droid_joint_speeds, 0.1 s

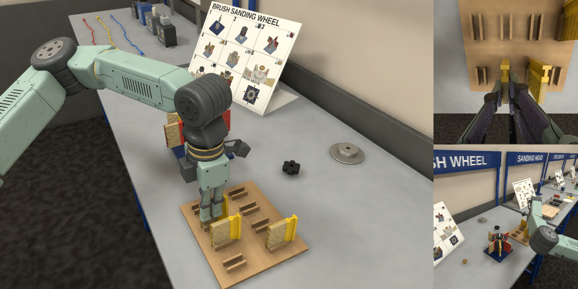R joints -49 108 81 111 70 92 -64, 663 -77 913, 0 0 -100, 0 -100 0, 8. Torso joints 601. Base. Camera 500 -479 1396, 33 73 -60, 90 -43 -2

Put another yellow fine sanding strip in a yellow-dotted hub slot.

[0.01, 0.04, -0.06, -0.03, -0.06, 0.05, 0.01, 1.00, 0.001, 0.000, 0.000, 0.00]
